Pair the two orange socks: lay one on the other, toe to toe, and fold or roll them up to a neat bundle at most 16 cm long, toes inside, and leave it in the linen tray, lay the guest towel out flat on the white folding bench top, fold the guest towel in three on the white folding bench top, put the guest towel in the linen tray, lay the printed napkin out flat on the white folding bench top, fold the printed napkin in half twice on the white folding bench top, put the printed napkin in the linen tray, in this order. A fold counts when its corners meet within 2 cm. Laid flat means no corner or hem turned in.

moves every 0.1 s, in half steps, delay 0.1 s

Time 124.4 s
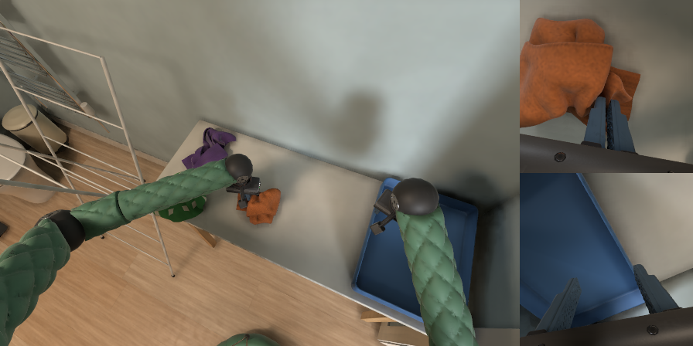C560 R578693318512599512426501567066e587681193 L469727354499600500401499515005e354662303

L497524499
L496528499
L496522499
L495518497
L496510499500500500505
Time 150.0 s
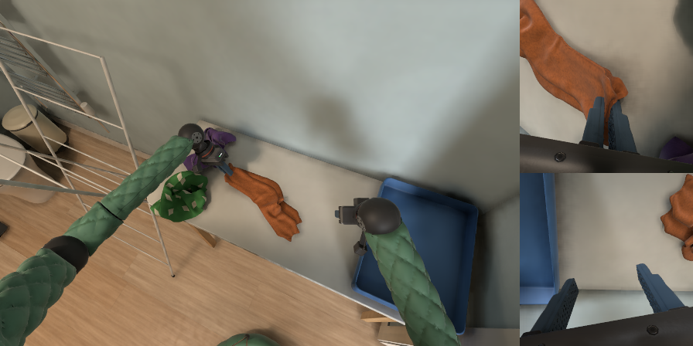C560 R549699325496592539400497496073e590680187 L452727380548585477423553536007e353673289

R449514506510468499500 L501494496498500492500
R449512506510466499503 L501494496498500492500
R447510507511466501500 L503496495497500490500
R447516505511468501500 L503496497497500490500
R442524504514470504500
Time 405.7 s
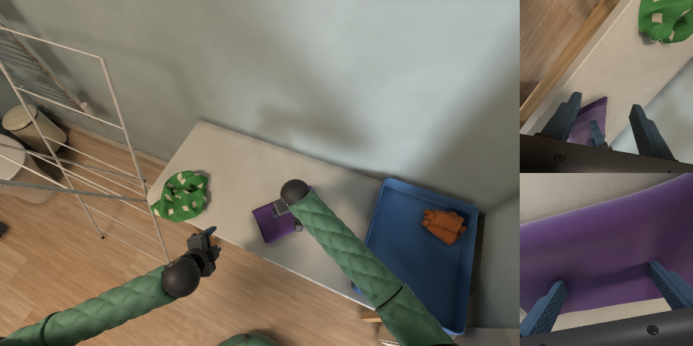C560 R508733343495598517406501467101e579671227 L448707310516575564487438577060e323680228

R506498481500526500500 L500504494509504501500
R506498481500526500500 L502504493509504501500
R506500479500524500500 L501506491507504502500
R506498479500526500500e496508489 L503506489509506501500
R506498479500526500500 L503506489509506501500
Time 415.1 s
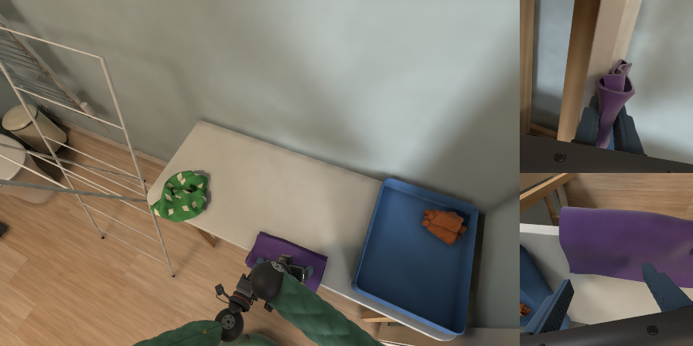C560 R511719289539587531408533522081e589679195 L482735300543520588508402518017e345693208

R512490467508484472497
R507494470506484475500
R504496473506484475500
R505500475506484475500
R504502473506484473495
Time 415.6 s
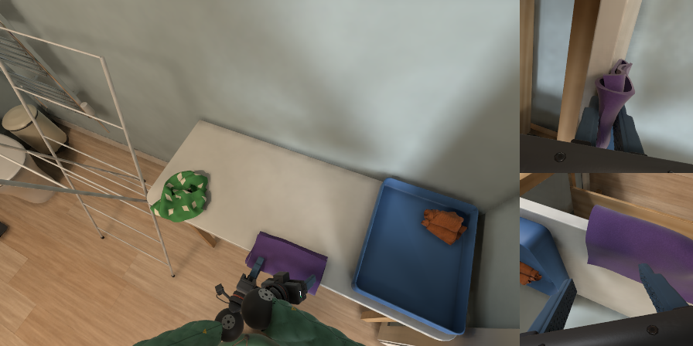C560 R513718282552573544416553512078e594675196 L482735300543520588508402518017e345693208

R503504476506484473500
R501506477506484475497e509488516
R501508479506484475500
R502508480506486475500
R502508480506484475500
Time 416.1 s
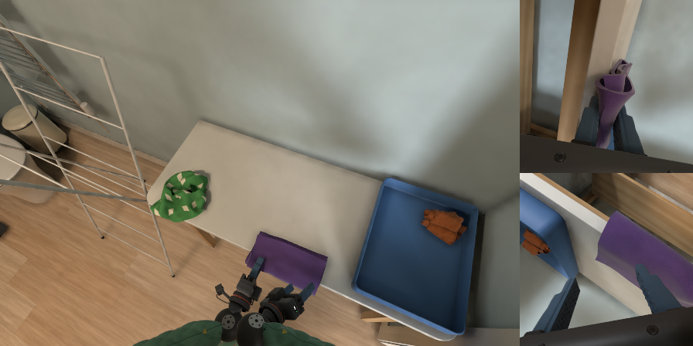C560 R514720276561556556430572504070e596672199 L482735300543520588508402518017e345693208

R500510481506484475495e500502494
R501512483506484475500e494512477
R499512484508484474500e491518467
R498510486508484474500e491516467
R495512491506484475497e489516468
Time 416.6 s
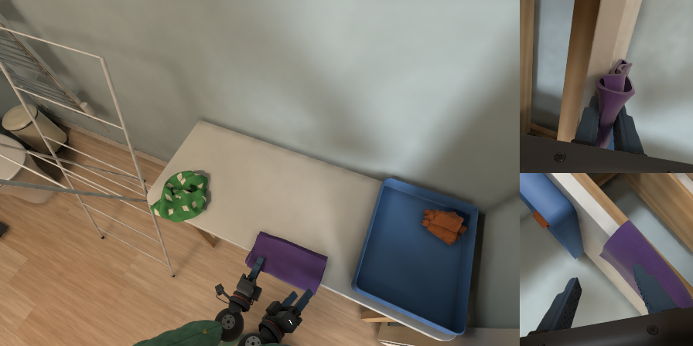C560 R514723272563538568449586500065e594675193 L482735300543520588508402518017e345693208

R496512495506484473500e490514470
R495514497508482472500e492514469
R495516497508482474500e492514469
R494520496508482472500e491514467
R495520497508484472500e491512467
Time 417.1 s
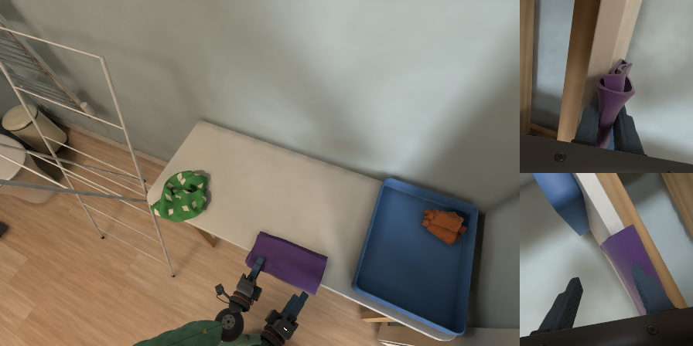C560 R513728272558517579472596500062e592679185 L482735300543520588508402518017e345693208

R493520498506484475497e491510471
R491522499506482475500
R491526497508482472500
R489526499508482472500
R489522499506484475500
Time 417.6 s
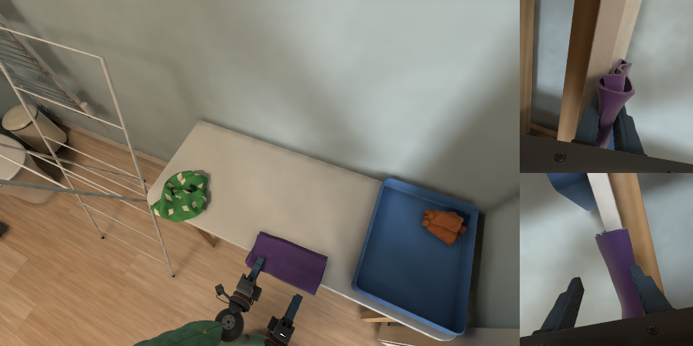C560 R511735271547499588496600504059e590680183 L482735300543520588508402518017e345693208

R494512500503490484500
R497504499
R497498499
hold
hold
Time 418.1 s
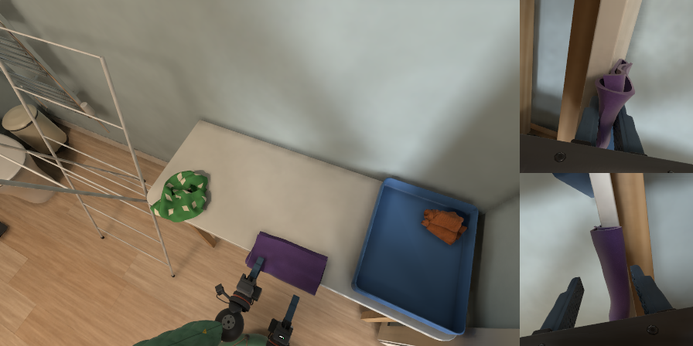C560 R510737272543494590503600505059e590680184 L482735300543520588508402518017e345693208

hold
R498498501
R498500501
R498500501
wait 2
R504500511
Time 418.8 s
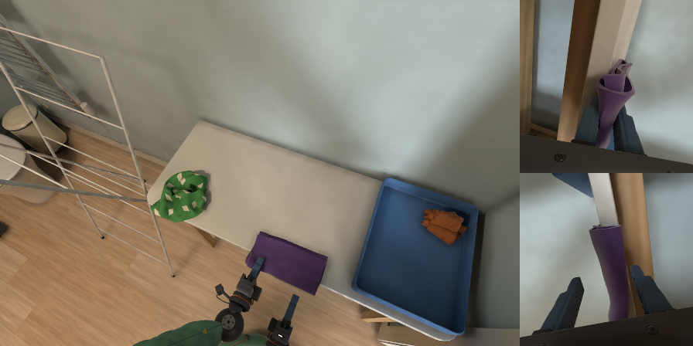C560 R510737272543494590503600505059e590680184 L482735300543520588508402518017e345693208

R508502525
R511502532
R511502528
R513500525
R513498525e504494518
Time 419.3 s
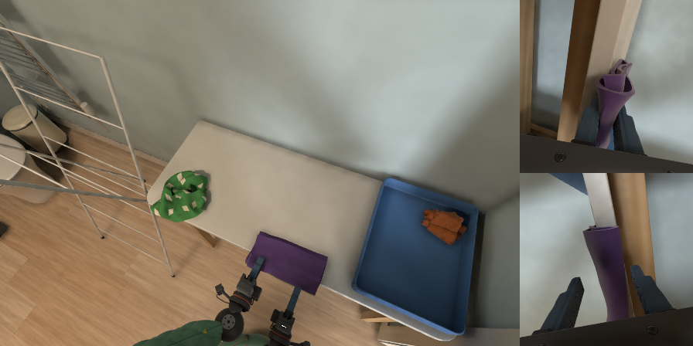C560 R513738279543494590503600505059e590680187 L482735300543520588508402518017e345693208

R511498526
R511498526
R511500522
R507498515500500500494
hold
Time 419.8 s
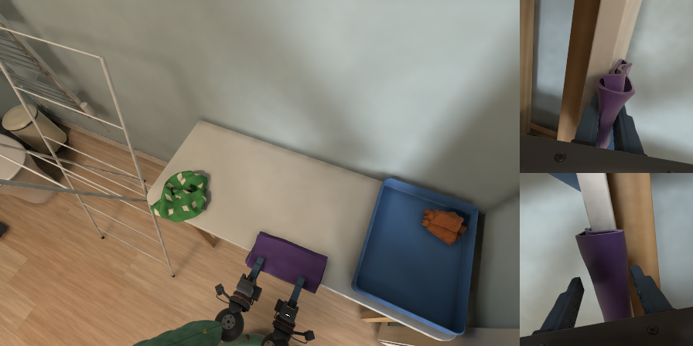C560 R515738286543494590503600505059e590679190 L482735300543520588508402518017e345693208

R499494498500500500488
R501494496
R499492496500500500493
R499492496
R499492496500500500493
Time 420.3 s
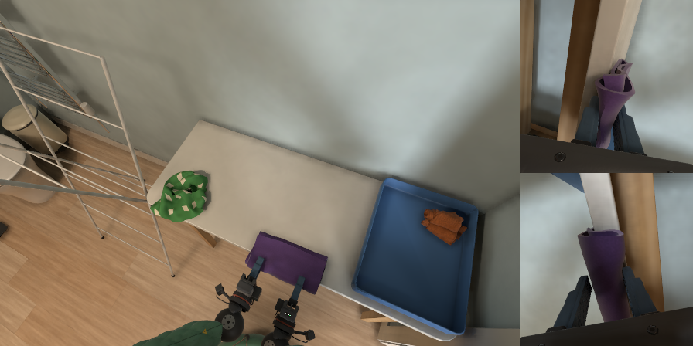C560 R515737286543494590503600505040e591678190 L482735300543520588508402518017e345693208

R498492494
R498492492502500499490
R497492490502500499490
R495492491500500500492
R494492494
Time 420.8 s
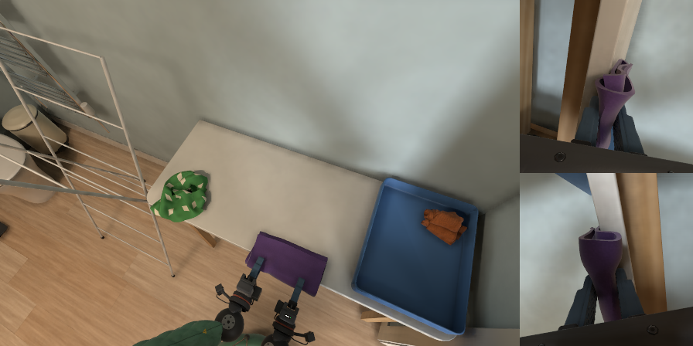C560 R515735284543494590503600505020e591678189 L482735300543520588508402518017e345693208

R496494495
Re501498508
hold
R497498499500500500507
R499498498500500500490
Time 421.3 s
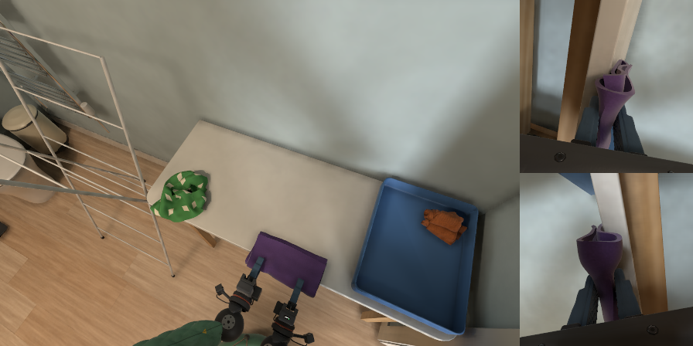C560 R514735284543494590503600505020e592678189 L482735300543520588508402518017e345693208

hold
hold
hold
R500498500500500500491
hold
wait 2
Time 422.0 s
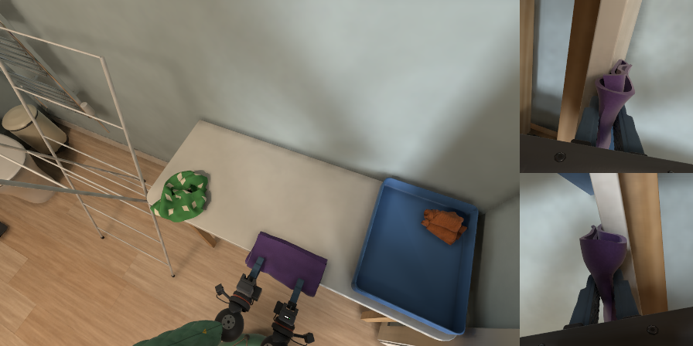C560 R515735284543494590502600505017e592678189 L482735300543520588508402518017e345693208

R500498500
hold
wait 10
Re494508483
Re488518458
Re483524440
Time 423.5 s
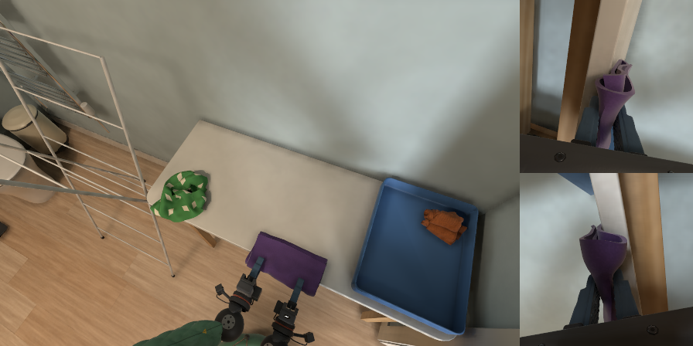C560 R515735284543495590502600505017e591680185 L482735300543520588508402518017e345693208

Re479524435
Re477524436
R499498498e474524439
Re471522438 L500498500
Re467520439
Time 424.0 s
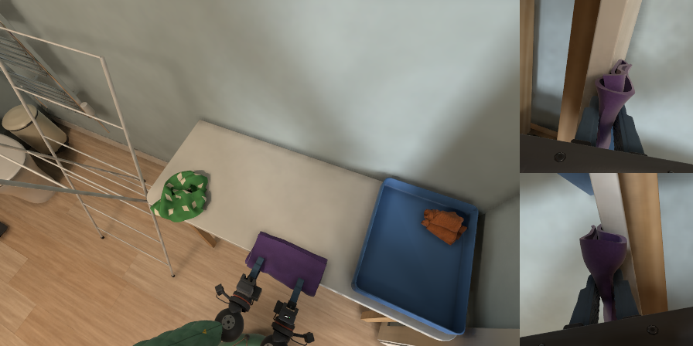C560 R515735284543494590502600505017e584686168 L482735300543520588508402518017e345693208

Re466520442
Re462520443
Re461520445
Re459518446
Re455518445
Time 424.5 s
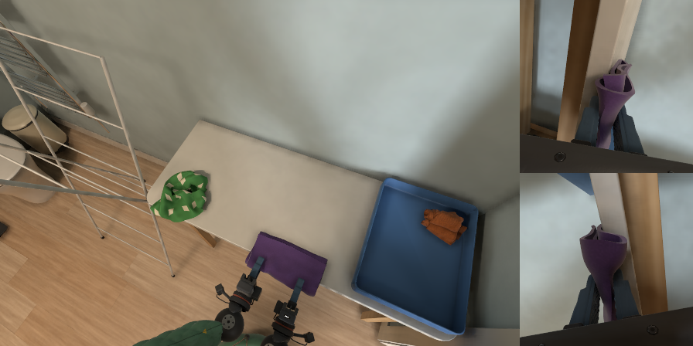C560 R515735284543494590502600505017e574691153 L482735300543520588508402518017e345693209

Re451516447
Re449516447
Re448516452
Re445514453
Re441512454
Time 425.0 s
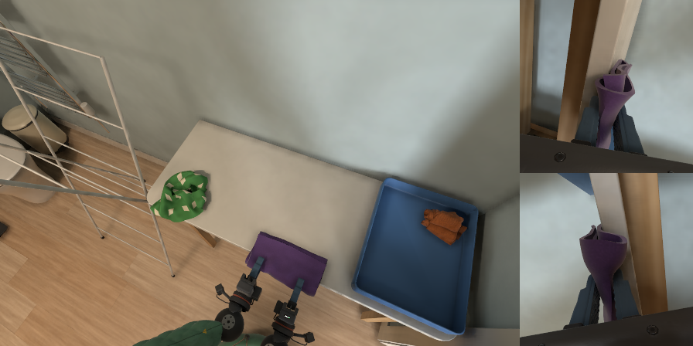C560 R515735284543494590502600505017e560695139 L482735300543520588508402518017e345693209

Re440512457
Re457508472
hold
hold
hold
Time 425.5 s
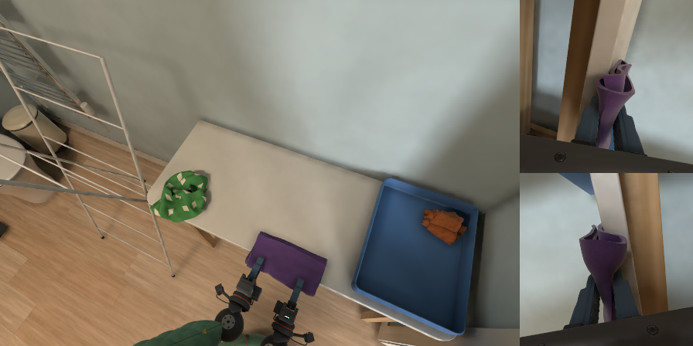C560 R514735284543494590502600505017e552697132 L482735300543520588508402518017e345693209

hold
hold
R500492500489500504500 L499492498493500504500e496498508
R503486501480500509500 L499486498486500509500
R501480502475500513500 L500482500480500511500
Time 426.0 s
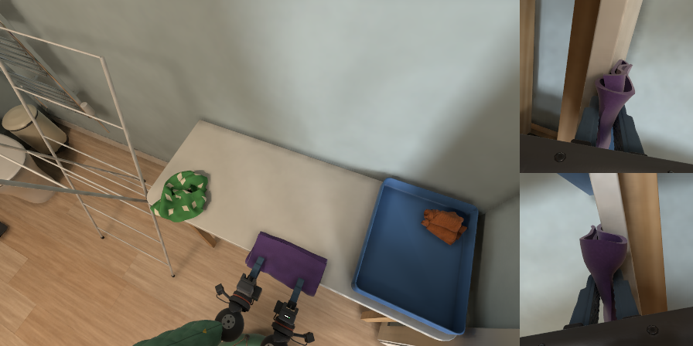C560 R515734284543500590500600500017e551696130 L482734300542524588510403521017e344693209

R501480502475500513500 L501482502480500509500
R501478502475500513500 L501480504482500508500
R501478504475500513500 L501480504482500508500
R501478504475500513500 L501478504480500509500
R501478502474500511500 L501476504480500509500
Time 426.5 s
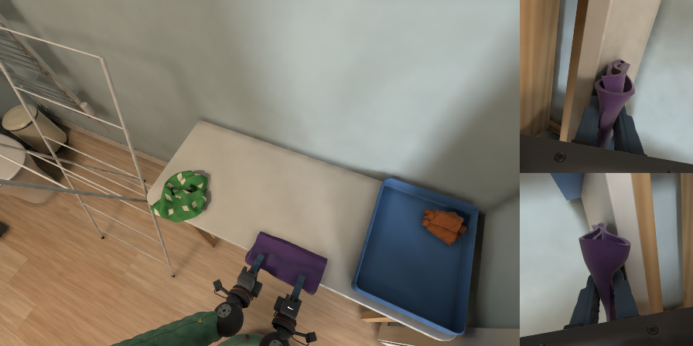C560 R515729285541526587489597476017e549696127 L482729301539542582518409538017e343692215

R503474503476500510500 L504476505482500510500
R504474505477500512500 L504474507482500510500
R505474509477500512500 L504474507482500508500
R506476511476500510500 L505476509482500508500
R508474510476500510500 L506474511482500510500
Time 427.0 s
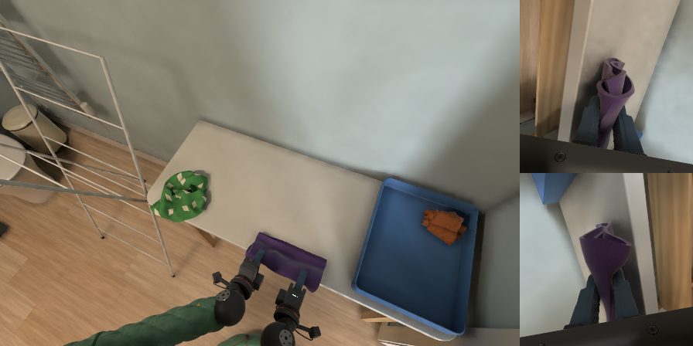C560 R516723287537549579479587456017e552697133 L483724303535559573525419553016e345693225

R508470512477500512500 L506472511482500510500
R508470512477500512500 L508472510482500508500
R508470512477500512494 L509472514482500508500
R506470513478500509494 L509468516484500508500
R508464516482500508494 L509466516487500506500
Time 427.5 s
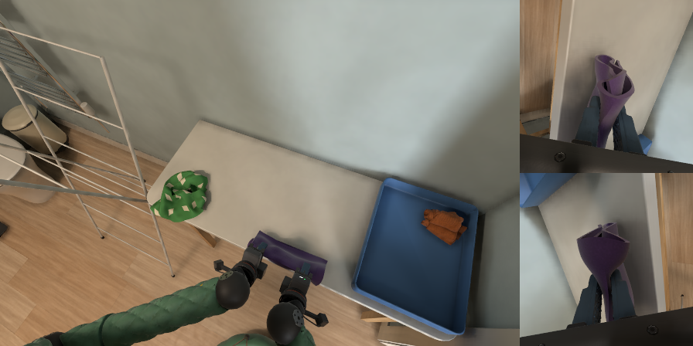C560 R518717291531569566470573438013e554698144 L485717307530573562531431565016e351694235

R512464517484500508495 L513464519487500506500
R515464520485500507495 L516464522487500506500
R518464522485500507495 L518462523487500506500
R517464520484500508500 L519462519489500506500
R519466519484500508500 L518464517489500506500
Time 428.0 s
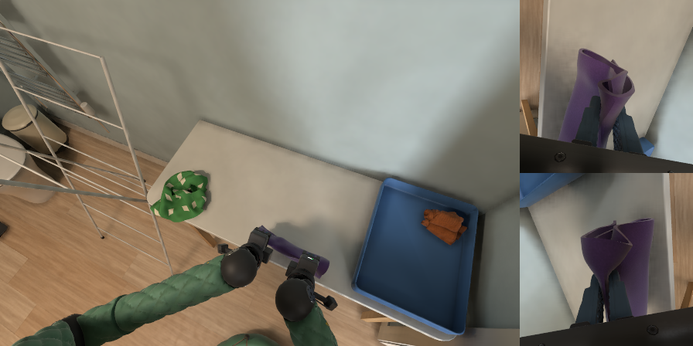C560 R522708296526579555466561428008e556699157 L489708313526581553535441573016e362696246

R521470518485500507500 L520466517489500506500
R523472520489500506500 L523466518491500505500
R529472518 L523468518
R532472513496500501500 L526472515498498501500
R537470509 L533472512498500501500
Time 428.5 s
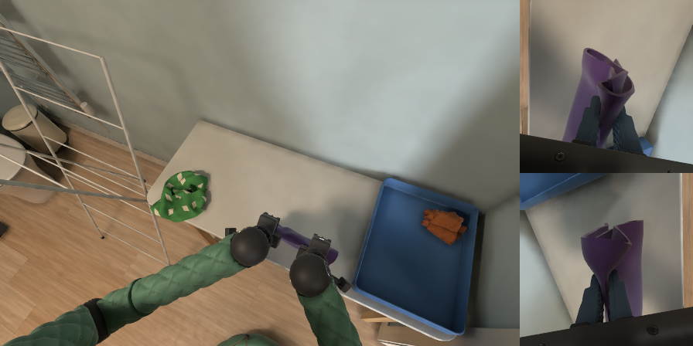C560 R528701302522585548464552423008e559698167 L495700318523585547537448577016e373697254

R541472510496502501500 L539474510499500503500
R543474509 L544474511499500503500
R547474508496500501500 L545478508
R548472505 L547478508498500501500
R549474503 L547478503498500501500
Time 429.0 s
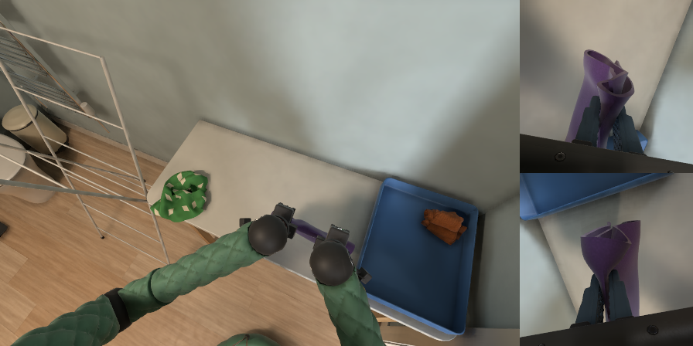C560 R539694305521587545463550422008e565695171 L507694321522586545537450578016e388698260

R547476502498500501500 L545480502498500501500
R532482500 L527486500498500501500
hold
L496498499
hold
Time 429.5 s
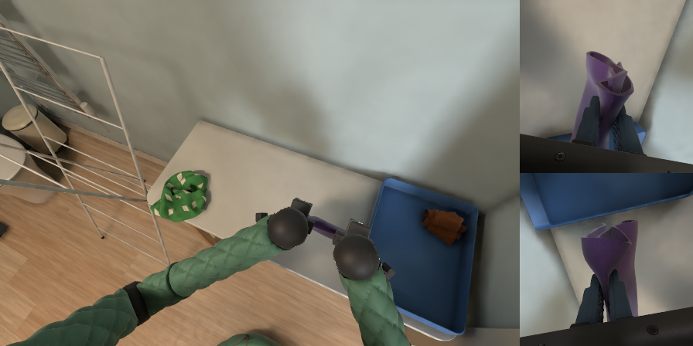C560 R548690306520587545463549421008e569694172 L515691322521587543538452579016e395698263

hold
hold
hold
hold
hold
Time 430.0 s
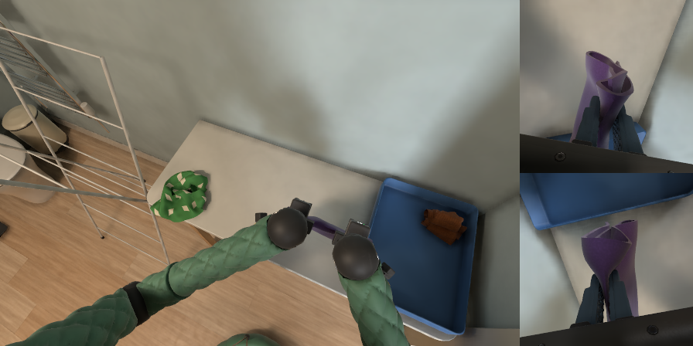C560 R548690306521587545463549421008e569694172 L515691322522587543538452579016e395698263

hold
hold
hold
hold
hold
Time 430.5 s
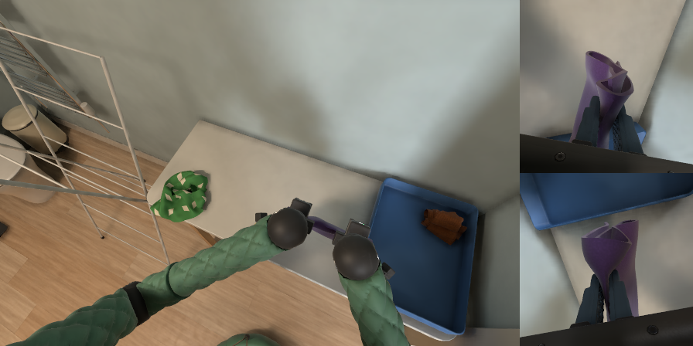C560 R547690306521587545463549421008e569694172 L515691322522587543538452579016e395698263

hold
hold
hold
Re471514507
R497498499e439526505
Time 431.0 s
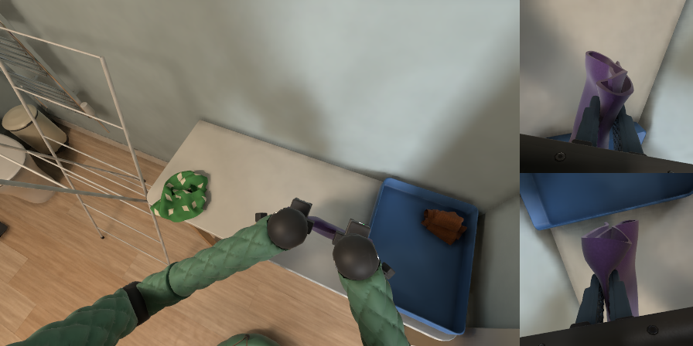C560 R548690306521587545463549421008e567695172 L515691322522587543538452579016e395698263

Re424530506
Re420528507
Re419526510
Re420522512
R499498498e420518513
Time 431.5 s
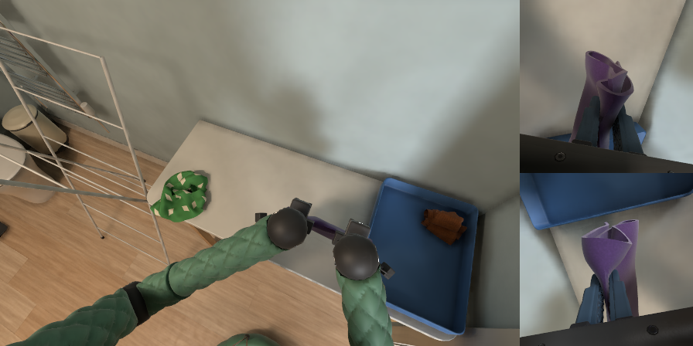C560 R547690306520587545463549421008e546702172 L514691322522587543538451579016e395698263

Re416516515
Re417514517
Re418510519
Re442506517
hold
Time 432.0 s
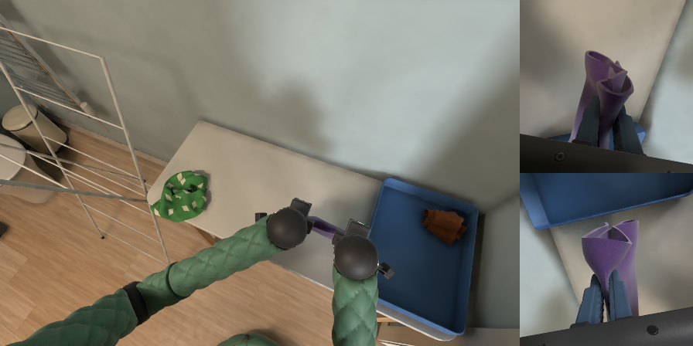C560 R547690306520587545463549421008e525705174 L514691322522587543538451579016e395698263

hold
hold
hold
R505498496 L504496499
R523498493 L524494496
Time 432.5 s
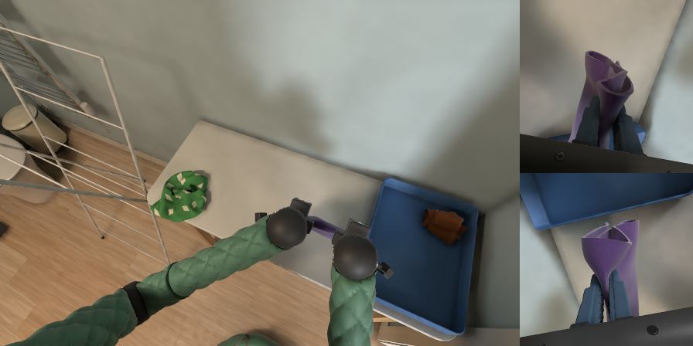C560 R547690306521587545463549421008e525706174 L515691322522587543538452579016e396698263

R546496491 L544494492
R558496491498500501500e532496506 L558494491
R559496493 L561494493
R559498495 L557492494e561496505
R561498495 L555492495
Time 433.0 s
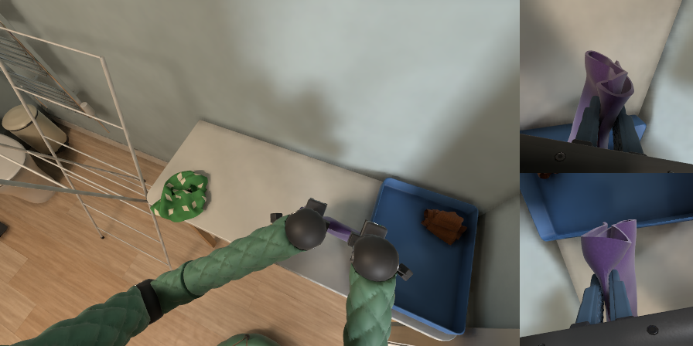C560 R560690305521587544463549421008e533705173 L528690321521587544538452579016e409697265

R559498493 L554492493
R558496491e531494505 L554494493
R558496491 L558494496
R557496494 L557492500
R558496496 L556492498
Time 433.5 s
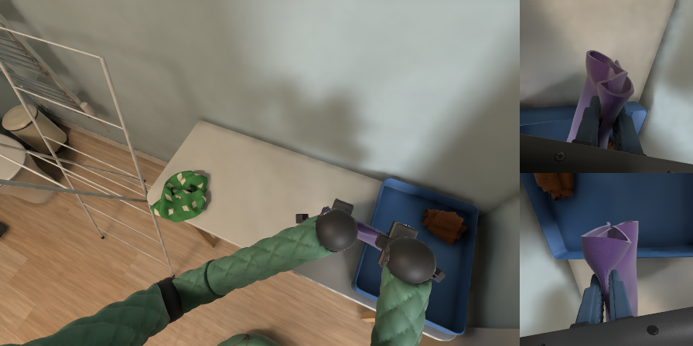C560 R576690303520587544463549421008e541703172 L544689320521587543538452579016e424695266

R556496496e531492511 L553496495
R558494498 L556494496
R559496500 L558496496
R556496498 L556496498
R556496498e532490513 L557496500
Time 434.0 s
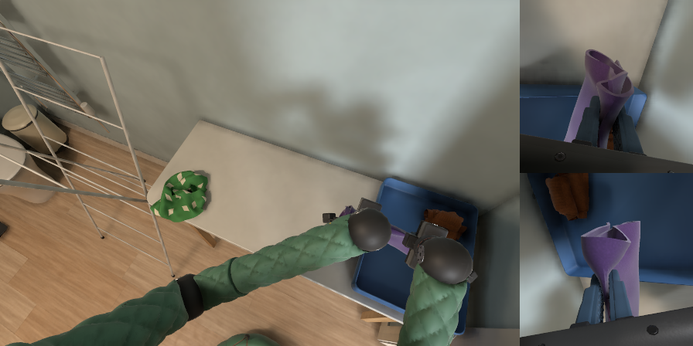C560 R592690303520587544463549421008e550701173 L560689319521588543538452579016e438692267

R562496497 L560498497
R566498495 L563500494
R574502495e540486508 L571500498
R577506496 L576500500
R575508498 L572502502
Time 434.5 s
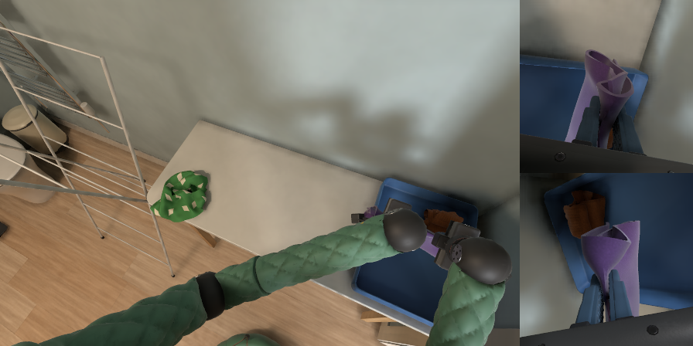C560 R611691303520587544462549421008e559698174 L578690319521588544538452579016e454686267

R568510501e534486514 L563510500
R551512502 L547514503
R533512506 L530516507
R515520508 L514524510
R504532505 L506536511
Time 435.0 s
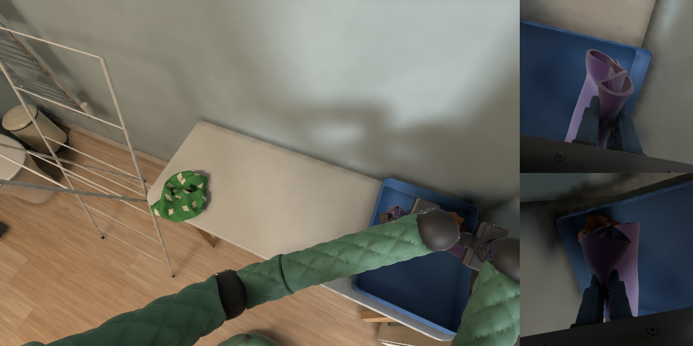C560 R625695304520587544462549421008e564696175 L592694320521588543538452579016e463681267

R499546504 L499550509
R497550503e486506502 L496554506
R496536501 L495536504
hold
hold
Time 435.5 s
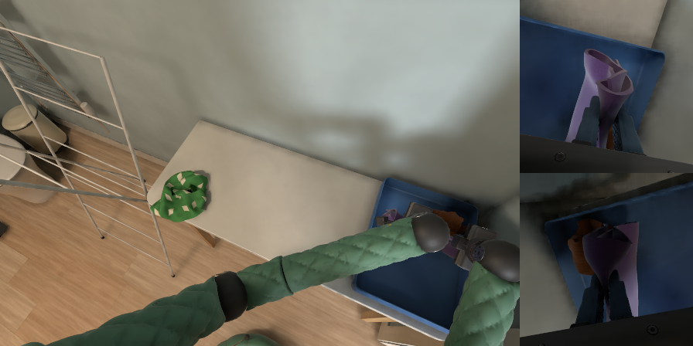C560 R626706305520587544462549421008e561697174 L593705322522587544538451579016e462682266

L494498500
hold
hold
hold
hold
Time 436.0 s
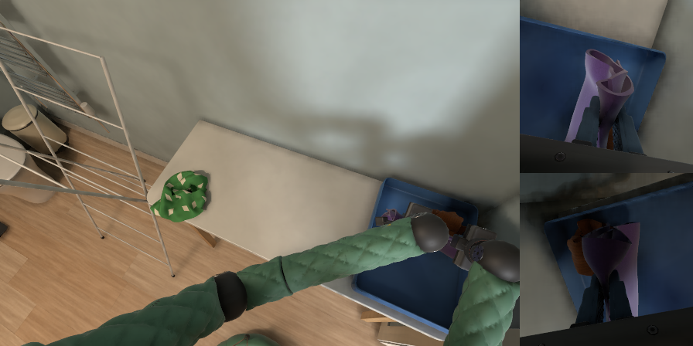C560 R626706305521587544463549421008e561697174 L593705322522587544538451579016e461683266

hold
hold
hold
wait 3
R494508494 L492508496
R492518488 L491518490
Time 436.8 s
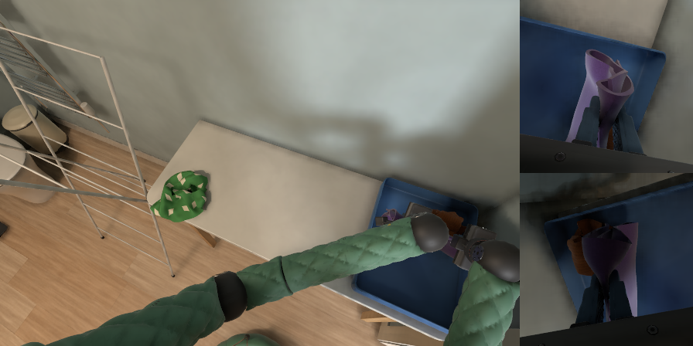C560 R626706305521587544463549421008e561697173 L593705322522587544538451579016e461683266

R489524485 L489522485
R489520485 L486518483
R487518481498500501500 L485518480498500501500
R486514477496500501500 L486514477
R487512473494500502500 L487514473497500503500
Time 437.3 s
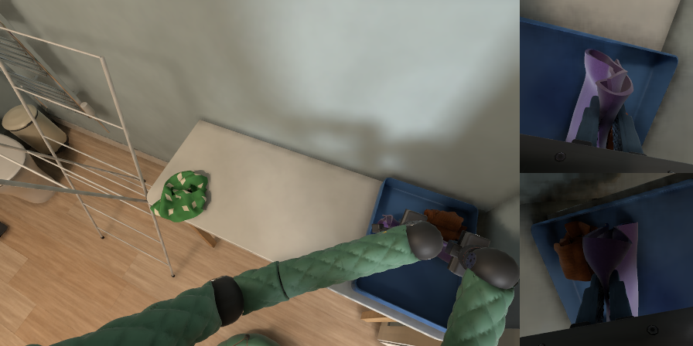C560 R624712301520588544462548421008e559698168 L591711317521588543538452579016e458686263

R487510473494500502500e496502493 L484512471497500503500e499500503
R487512473494500502500 L484510471496500501500e492496520
R487512475494500502500 L484510476494500502500
R488512477494500502500 L486512477494500502500
R488512477494500502500 L486516477494500502500
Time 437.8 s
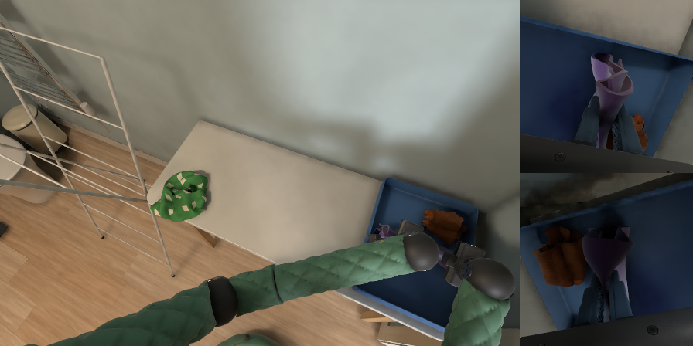C560 R621716294519590540462544419008e557699163 L588715310520590539539456581016e455687263

R488514477492500502500 L487516479495500504500
R489518478492500502500 L487516481495500504500
R489518480494500502500 L486518482494500502500
R487520479492500502500 L484520478494500502500
R489520478492500502500e494502502 L486522477495498504500
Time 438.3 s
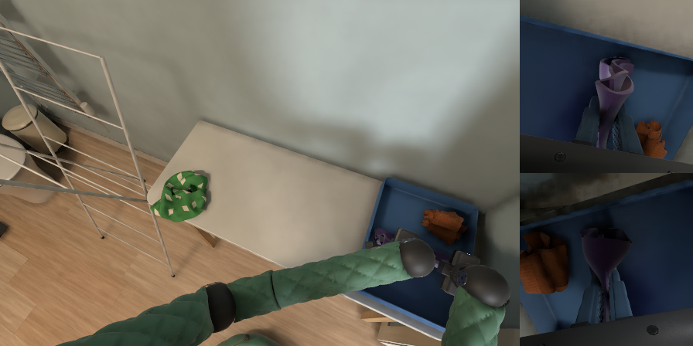C560 R618721289517592536461540417008e556699159 L585720305518592535540461583016e453689260

R488524477493500504500 L488524477493498504500
R488526477491500505500 L489526478493500504500
R491522480490500503500 L487522481492500502500
R494510487 L492512488
L494502496498500501500
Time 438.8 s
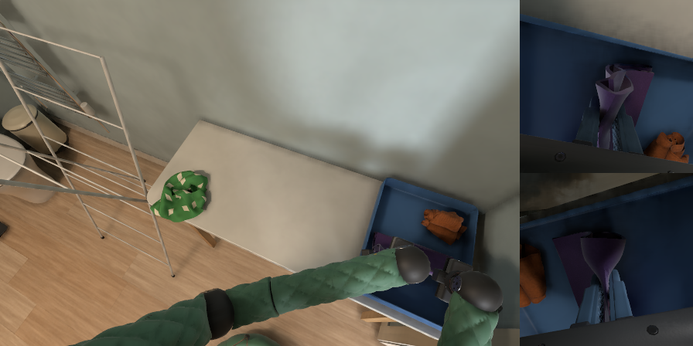C560 R616728284514595530460533414008e554700156 L583727300514595529540468586015e452691256

R497496499
L496496501
R497496499500500500514 L496498501500500500509
R496498495500500500506 L495498497
R495500491500500500521 L494500494502500499514
R492500488 L495500491
